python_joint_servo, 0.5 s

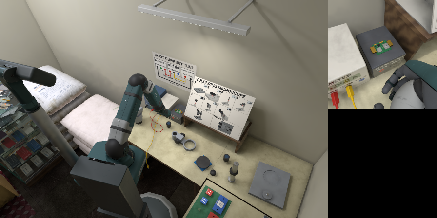R joints 7 52 108 -3 79, 608 -31 940, 28 56 -78, 27 -82 -50, 11, tips 17 28 106, 17 66 108, 6 44 74. Torso joints 809. Base. Camera -416 -466 2156, 64 26 -72, 28 -95 -9
arm.servo_j([0.123, 0.906, 1.881, -0.046, 1.387])
arm.gripper.move(0.011)
arm.move_thumb(0.017, 0.028, 0.106)
arm.move_index(0.017, 0.066, 0.108)
arm.move_middle(0.006, 0.044, 0.074)
torso.move(0.809)
base.move(0.000, 0.000, 0.000)

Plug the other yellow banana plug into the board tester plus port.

arm.servo_j([0.154, 0.888, 1.933, -0.153, 1.059])
